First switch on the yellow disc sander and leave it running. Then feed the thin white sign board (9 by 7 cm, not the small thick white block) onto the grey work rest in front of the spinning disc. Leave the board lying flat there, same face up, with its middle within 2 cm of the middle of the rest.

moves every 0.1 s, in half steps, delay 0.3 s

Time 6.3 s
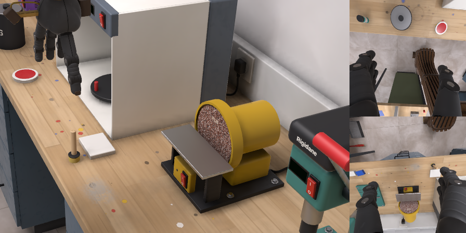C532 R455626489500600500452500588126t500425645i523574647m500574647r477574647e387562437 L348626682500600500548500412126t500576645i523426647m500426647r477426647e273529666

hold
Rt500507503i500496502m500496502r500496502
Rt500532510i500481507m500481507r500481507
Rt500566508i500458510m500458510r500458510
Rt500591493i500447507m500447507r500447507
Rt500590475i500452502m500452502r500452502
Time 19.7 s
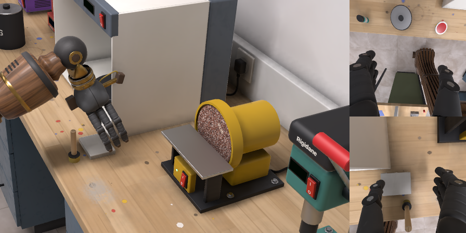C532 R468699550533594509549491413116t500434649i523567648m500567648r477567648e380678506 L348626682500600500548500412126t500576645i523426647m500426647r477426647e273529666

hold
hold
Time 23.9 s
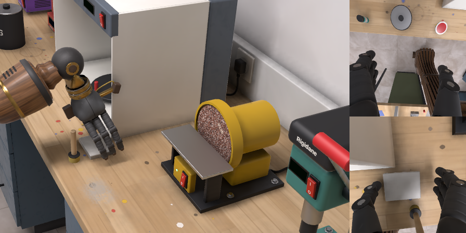C532 R465710554533594509548492412115t500432645i523566647m500565647r477566647e374681509 L348626682500600500548500412126t500576645i523426647m500426647r477426647e273529666

Rt500499500i500501500m500501500r500501500
Rt500505501i500498500m500498500r500498500
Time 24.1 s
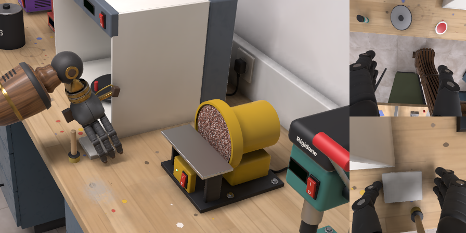C532 R465712554533594509548492412107t500436646i523561647m500561647r477561647e373681509 L348626682500600500548500412126t500576645i523426647m500426647r477426647e273529666

Rt500513502i500494501m500494501r500494501
R500502500t500518501i500490501m500490501r500490501
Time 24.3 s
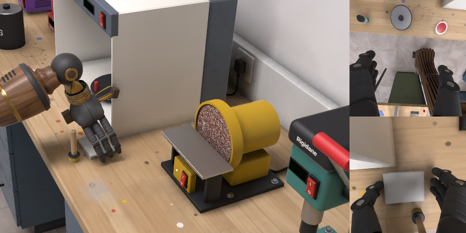C532 R465712555533594509548492412095t500440645i523555647m500553647r477555647e373681509 L348626682500600500548500412126t500576645i523426647m500426647r477426647e273529666

Rt500518500i500491500m500491500r500491500
Rt500515499i500493499m500492499r500492499
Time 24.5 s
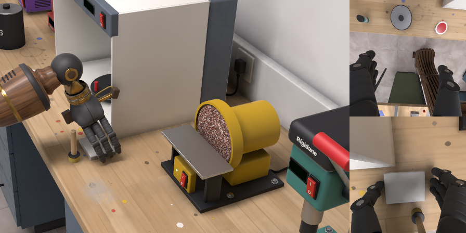C532 R465712554533594510548492412097t500440646i523556647m500554647r477556647e373681509 L348626682500600500548500412126t500576645i523426647m500426647r477426647e273529666

R501504498t500514499i500494499m500490499r500492499
Rm500489500r500490500
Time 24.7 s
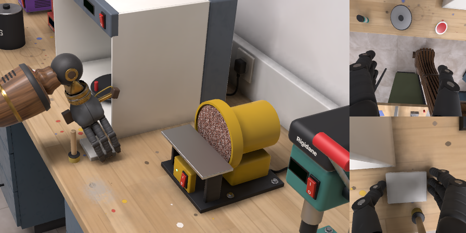C532 R465712555533594510548493412087t500446646i523551647m500550647r477551647e373681509 L348626682500600500548500412126t500576645i523426647m500426647r477426647e273529666

Rt500511499m500491500r500491500
Rt500507500i500501500m500493500r500494500
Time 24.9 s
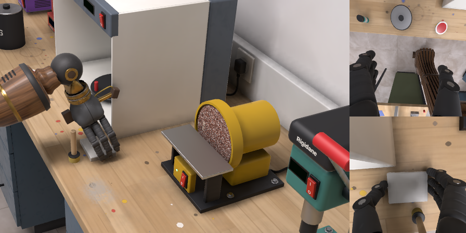C532 R465712555533594510548492412084t500448646i523545647m500550647r477550647e373681509 L348626682500600500548500412126t500576645i523426647m500426647r477426647e273529666

Rt500504500i500503500m500494500r500495500
Rt500503500i500504500m500495500r500496500
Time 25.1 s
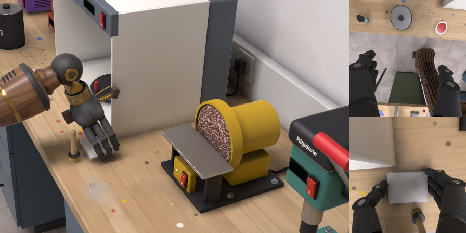C532 R465712555533594509548492412084t500449646i523543647m500550646r477550647e373681509 L348626682500600500548500412126t500576645i523426647m500426647r477426647e273529666

Rt500502500m500496500r500497500
Rt500501500i500503500
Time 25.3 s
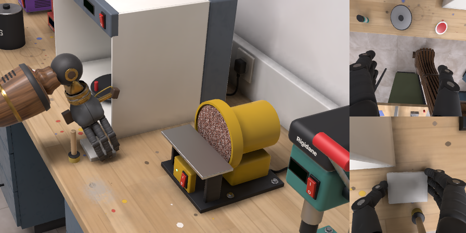C532 R465712555533594509548492412084t500448645i523543647m500550646r477550647e373681509 L348626682500600500548500412126t500576645i523426647m500426647r477426647e273529666

Rm500497500
Rt500501500r500498500
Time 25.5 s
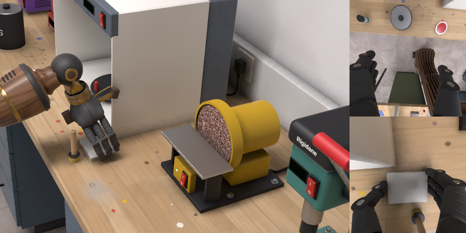C532 R465712554533594509547492412085t500447645i523545647m500550646r477550647e373681509 L348626682500600500548500412126t500576645i523426647m500426647r477426647e273529666

hold
Rt500501500i500501500
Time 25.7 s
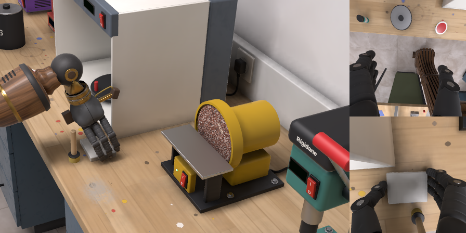C532 R465712554533594509547492412085t500447645i523547647m500550646r477550647e373681509 L348626682500600500548500412126t500576645i523426647m500426647r477426647e273529666

hold
hold
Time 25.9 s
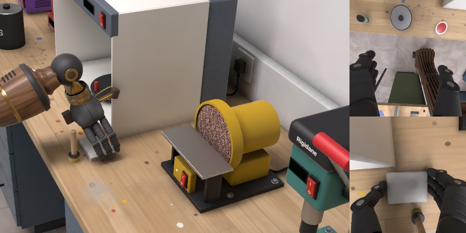C532 R465712554533594509547492412086t500446645i523547647m500550646r477550647e373681509 L348626682500600500548500412126t500576645i523426647m500426647r477426647e273529666

Rt500501500r500499500
hold
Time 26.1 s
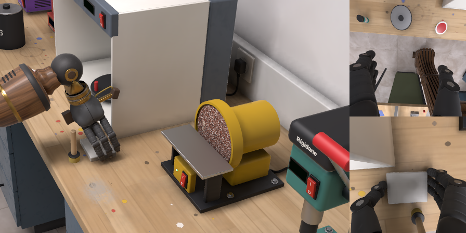C532 R465712554533594509547492412086t500446645i523548647m500550646r477550647e373681509 L348626682500600500548500412126t500576645i523426647m500426647r477426647e273529666

hold
hold
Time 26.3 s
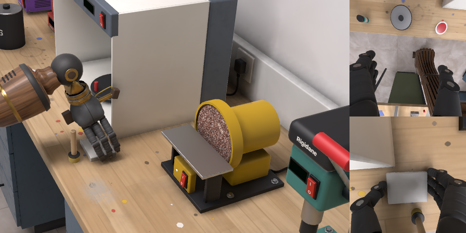C532 R465712554533594509547492412086t500446645i523548647m500550646r477550647e373681509 L348626682500600500548500412126t500576645i523426647m500426647r477426647e273529666

Rm500498500
hold
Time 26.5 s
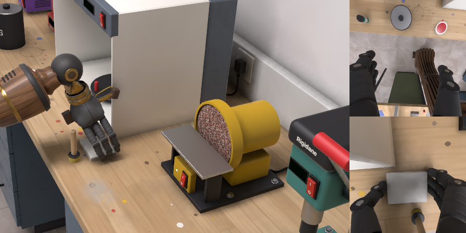C532 R465712554533594509547492412086t500446645i523548647m500550646r477550647e373681509 L348626682500600500548500412126t500576645i523426647m500426647r477426647e273529666

Rt500502500m500497500r500498500
Rt500507501i500498500m500494501r500495500
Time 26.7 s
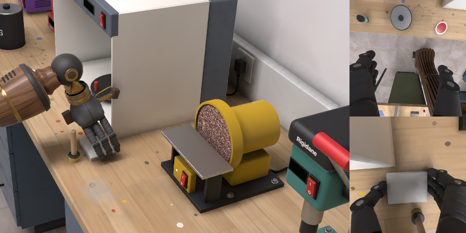C532 R465712554533594509547492412086t500446645i523548647m500550646r477550647e373681509 L348626682500600500548500412126t500576645i523426647m500426647r477426647e273529666

Rt500512501i500495500m500492501r500493500
Rt500516500i500493500m500490500r500491500
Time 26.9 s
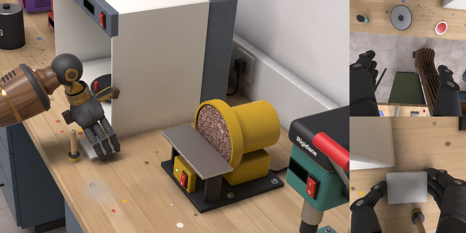C532 R465712554533594509547492412086t500446645i523548647m500550646r477550647e373681509 L348626682500600500548500412126t500576645i523426647m500426647r477426647e273529666

R500498500t500514500i500495500
R502484495t500514500i500496500m500489500r500490500
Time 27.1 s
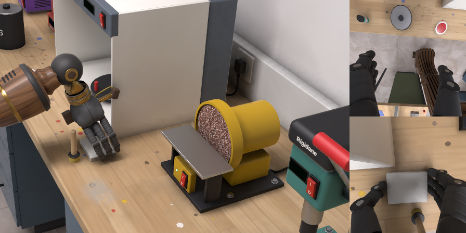C532 R465712554533594509547492412085t500447645i523547647m500549646r477550647e373681509 L348626682500600500548500412126t500576645i523426647m500426647r477426647e273529666

R507464490t500512500i500499500r500491500
R514440478t500509500m500495500r500491500
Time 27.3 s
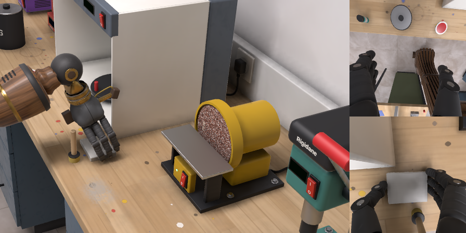C532 R465712554533594509548492412084t500448645i523543647m500549646r477550647e373681509 L348626682500600500548500412126t500576645i523426647m500426647r477426647e273529666

R521422468t500507500i500502500m500499500r500493500
R530420457t500505500i500503500r500494500
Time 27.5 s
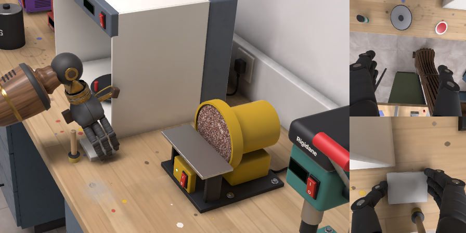C532 R465711554533594509548492412079t500449645i523542647m500546646r477550647e374681509 L348626682500600500548500412126t500576645i523426647m500426647r477426647e273529666

R538424449t500503500i500504500m500501500
R541428448t500502500r500495500
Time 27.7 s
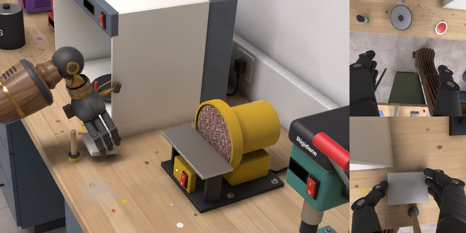C532 R467703551533594509547492412078t500449645i523541647m500545646r477551647e380678505 L348626682500600500548500412126t500576645i523426647m500426647r477426647e273529666

R540432450t500502500i500503500m500501500
R531446459t500502500m500502500
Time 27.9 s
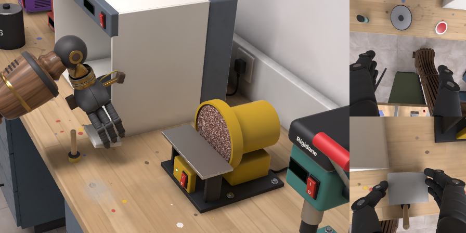C532 R470696547533594509547492412079t500449645i523542647m500545646r477551646e383677503 L348626682500600500548500412126t500576645i523426647m500426647r477426647e273529666

R521462472t500502500
R511480485t500503500m500501500r500494500
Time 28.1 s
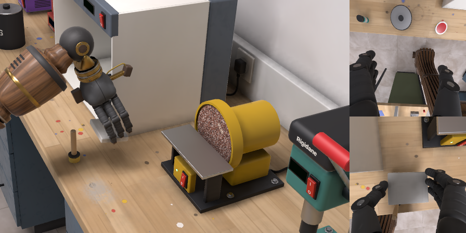C532 R476686540533594509548492412079t500448645i523545647m500545646r477551646e393670495 L348626682500600500548500412126t500576645i523426647m500426647r477426647e273529666

Rt500504500i500499500m500499500r500493500
Rt500505500m500498500
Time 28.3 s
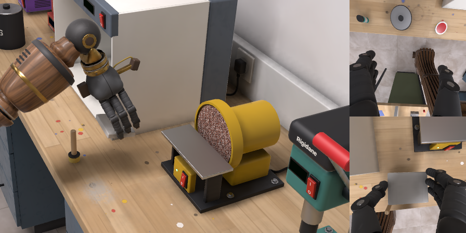C532 R478682537533594509548492412080t500448645i523546647m500545646r477551646e394668493 L348626682500600500548500412126t500576645i523426647m500426647r477426647e273529666

Rr500493500
Ri500499500
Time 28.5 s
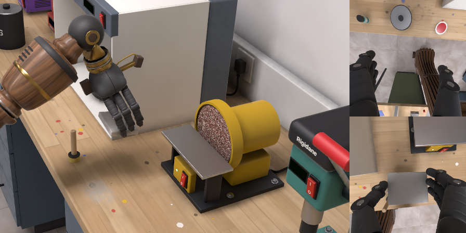C532 R480679535533594509548492412081t500448645i523546647m500546646r477551646e396667491 L348626682500600500548500412126t500576645i523426647m500426647r477426647e273529666

Rr500494500
hold
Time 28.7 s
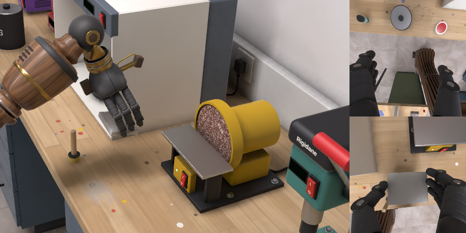C532 R480679535533594509548492412080t500448645i523546647m500546646r477550646e396667491 L348626682500600500548500412126t500576645i523426647m500426647r477426647e273529666

hold
Rm500500501
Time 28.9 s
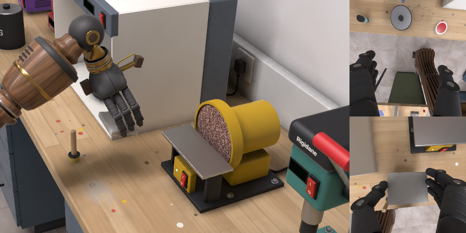C532 R480679535533594509548492412080t500448645i523545647m500545646r477550646e396667491 L348626682500600500548500412126t500576645i523426647m500426647r477426647e273529666

hold
Rr500495500
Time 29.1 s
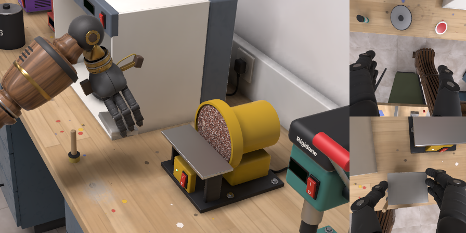C532 R480679535533594509548492412079t500448645i523545647m500545646r477551646e396667491 L348626682500600500548500412126t500576645i523426647m500426647r477426647e273529666

hold
Rm500500499r500494500
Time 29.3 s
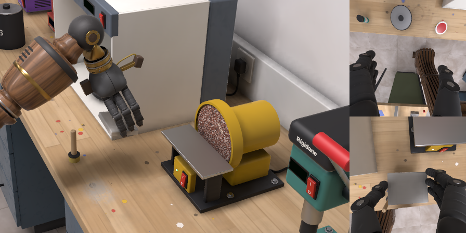C532 R480679535533594509548492412080t500448645i523545647m500545647r477551646e396667491 L348626682500600500548500412126t500576645i523426647m500426647r477426647e273529666

Rr500493500
hold
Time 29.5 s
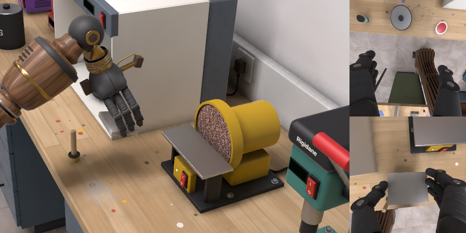C532 R480679535533594509548492412079t500448645i523545647m500545647r477551646e396667491 L348626682500600500548500412126t500576645i523426647m500426647r477426647e273529666

Rr500494500
hold
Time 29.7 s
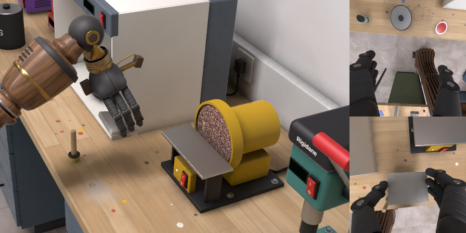C532 R480679535533594509548492412079t500448645i523545647m500545647r477551646e396667491 L348626682500600500548500412126t500576645i523426647m500426647r477426647e273529666

Rt500504500
hold
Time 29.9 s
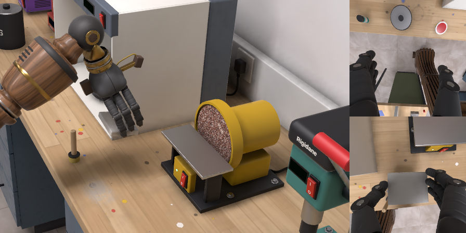C532 R480679535533594509548492412080t500448645i523545647m500545646r477551646e396667491 L348626682500600500548500412126t500576645i523426647m500426647r477426647e273529666

Rt500503500r500495500
hold
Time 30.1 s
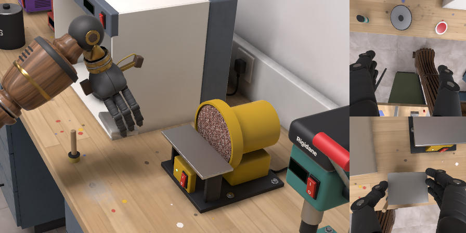C532 R480679535533594509548492412080t500448645i523545647m500545646r477551646e396667491 L348626682500600500548500412126t500576645i523426647m500426647r477426647e273529666

hold
hold
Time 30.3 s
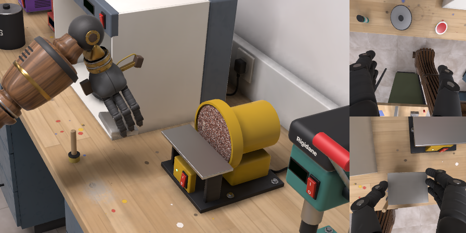C532 R480679535533594509548492412080t500448645i523545647m500545646r477551646e396667491 L348626682500600500548500412126t500576645i523426647m500426647r477426647e273529666

hold
hold
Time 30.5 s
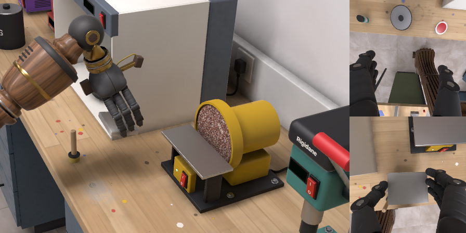C532 R480679535533594509548492412080t500448645i523545647m500545646r477551646e396667491 L348626682500600500548500412126t500576645i523426647m500426647r477426647e273529666

hold
hold
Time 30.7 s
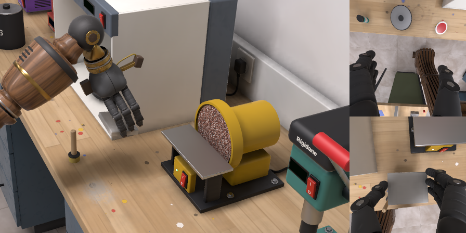C532 R480679535533594509548492412080t500448645i523545647m500545646r477551646e396667491 L348626682500600500548500412126t500576645i523426647m500426647r477426647e273529666

hold
R516498489502498496500
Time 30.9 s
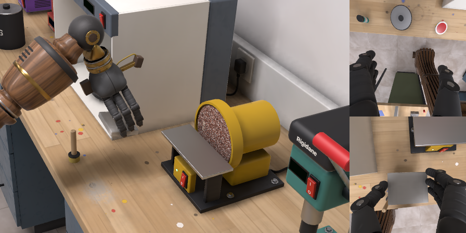C532 R480679535533594509548492412080t500448645i523545647m500545646r477551646e396667491 L348626682500600500548500412126t500576645i523426647m500426647r477426647e273529666

R534498478502498495500
R551498464501498492500
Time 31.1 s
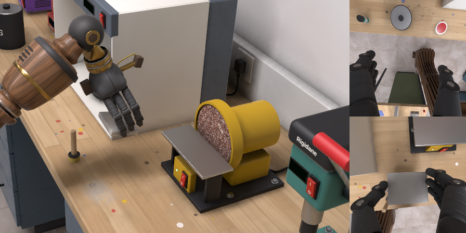C532 R480679535533594509548492412080t500448645i523545647m500545646r477551646e396667491 L348626682500600500548500412126t500576645i523426647m500426647r477426647e273529666

R567498453503496488500
R577500451504496486500i500501500m500499500
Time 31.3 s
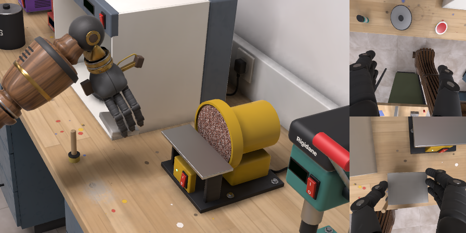C532 R482679533534593510548491413080t500448645i523545647m500545646r477551646e397665489 L348626682500600500548500412126t500576645i523426647m500426647r477426647e273529666

R579500454504496486500
R579500465503498488500
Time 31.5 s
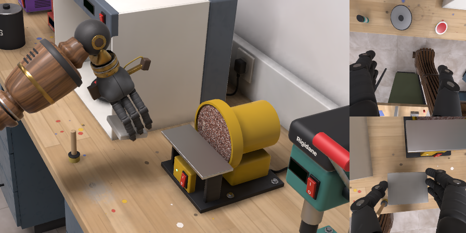C532 R489679529537592511549490413080t500448645i523545647m500545646r477551646e400662485 L348626682500600500548500412126t500576645i523426647m500426647r477426647e273529666

R578502478502498490500
R574506496
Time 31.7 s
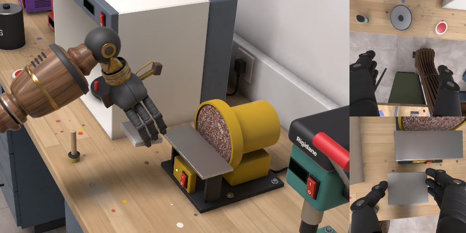C532 R498680523541590513550490414080t500448645i523545647m500545646r477551646e402659483 L348626682500600500548500412126t500576645i523426647m500426647r477426647e273529666

R568508509
R554510516
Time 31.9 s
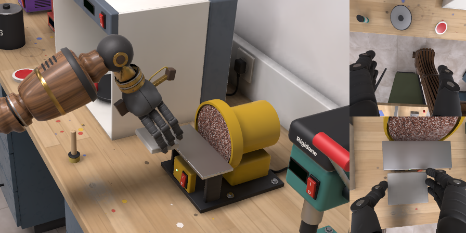C532 R507680520545588514550489414080t500448645i523546647m500545646r477551646e406656485 L348626682500600500548500412126t500576645i523426647m500426647r477426647e273529666

R537512514
R522516510
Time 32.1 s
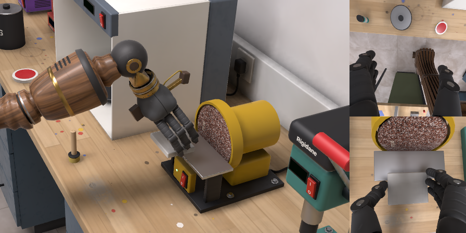C532 R515681520546588515550489414080t500448645i523546647m500545646r477551646e410652490 L348626682500600500548500412126t500576645i523426647m500426647r477426647e273529666

R513518506
hold
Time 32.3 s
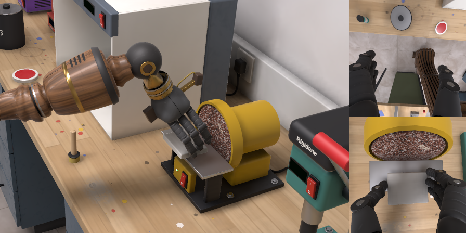C532 R521682522545588515550489414080t500448645i523546647m500545646r477551646e413650495 L348626682500600500548500412126t500576645i523426647m500426647r477426647e273529666

R499502502
hold
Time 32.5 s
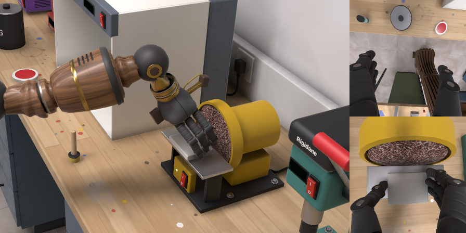C532 R523684522546588515550488414080t500448645i523546647m500545646r477551646e414649496 L348626682500600500548500412126t500576645i523426647m500426647r477426647e273529666

hold
hold
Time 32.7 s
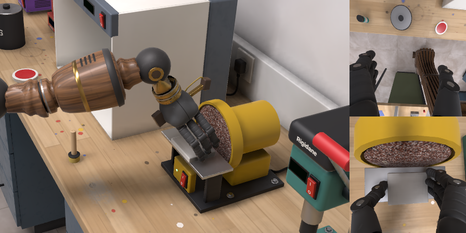C532 R523685523546588515550488414080t500448645i523546647m500545646r477551646e414649497 L348626682500600500548500412126t500576645i523426647m500426647r477426647e273529666

hold
hold
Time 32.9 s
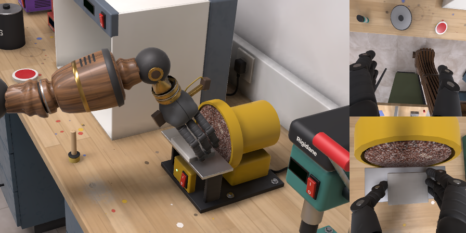C532 R523685523546587515550488414079t500448645i523546647m500545646r477551646e414649497 L348626682500600500548500412126t500576645i523426647m500426647r477426647e273529666

R500502500t500501500r500498500
Rt500499500m500501500r500501500
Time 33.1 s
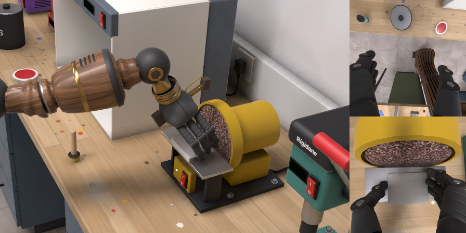C532 R523685523546587515550488414079t500448645i523546647m500545646r477551646e414649497 L348626682500600500548500412126t500576645i523426647m500426647r477426647e273529666

Rt500498500i500502500m500502500r500502500
Rt500497500i500504500m500503500r500503500
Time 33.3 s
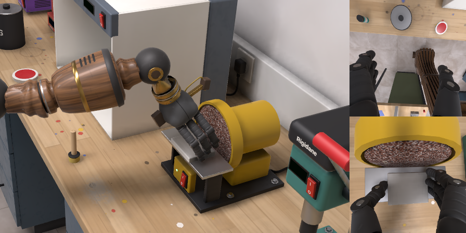C532 R523685523546587515550488414079t500448645i523546647m500545646r477551646e414649497 L348626682500600500548500412126t500576645i523426647m500426647r477426647e273529666

Rt500495500i500505500m500505500r500503500
Rt500490500i500510500m500512500r500508500
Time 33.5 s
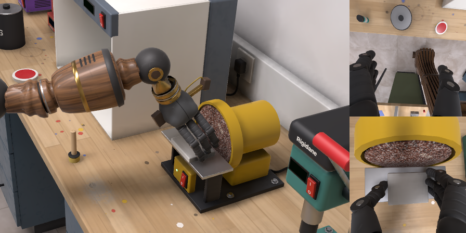C532 R523685523546587515550488414080t500448645i523546647m500545646r477552646e414649497 L348626682500600500548500412126t500576645i523426647m500426647r477426647e273529666

Rt500489500i500509500m500510500r500504500
Rt500490500
